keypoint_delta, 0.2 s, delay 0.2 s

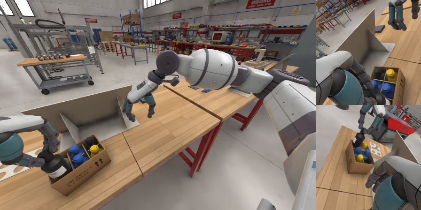R -75 311 366, 0 100 0, -97 0 -23, 54, tips 22 21 153, 30 95 154, 6 95 154. L -329 289 172, -1 100 0, 0 0 -100, 20, tips 22 -36 153, 30 -74 154, 6 -78 155. Base. Head -34 34. Camera 1346, 0 57 82, 100 0 0

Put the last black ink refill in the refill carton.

R500500500504500501496500499t500500500i500500500m500500500 L499512497501499514501499485t499485496i499507497m501509496 B500500500
